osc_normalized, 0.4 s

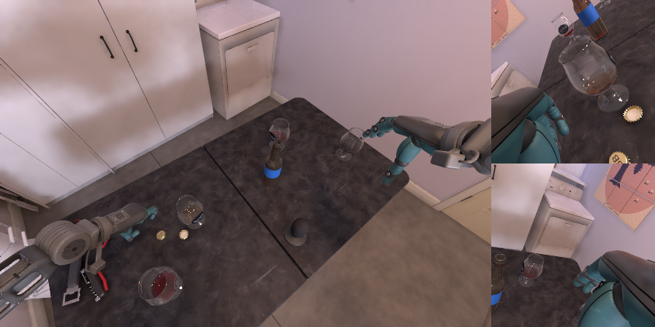R 405 -366 372, 14 8 -99, 96 -25 11, 96, tips 15 -12 123, 21 106 124, 4 106 125, -13 107 122. L 509 232 82, 11 -2 -99, -59 80 -8, 28, tips 16 -17 106, 16 -77 107, 6 -43 74, -10 -40 66. Base. Camera 229 -19 723, 55 -15 -82, -27 -96 0

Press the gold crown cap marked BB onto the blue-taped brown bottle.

[0.000, 0.000, 0.000, 0.000, 0.000, 0.000, -1.00, 0.000, 0.000, 0.000, 0.000, 0.000, 0.000, 0.000, 0.000, 0.000, 0.000, 0.000, 0.000, 0.002, 0.000, -0.237, 0.021, 0.123, -0.004, 0.42, 0.000, 0.000, 0.000, 0.000, 0.000, 0.000, 0.000, 0.000, 0.000, 0.000, 0.000, 0.000, 0.000, 0.000, 0.000]
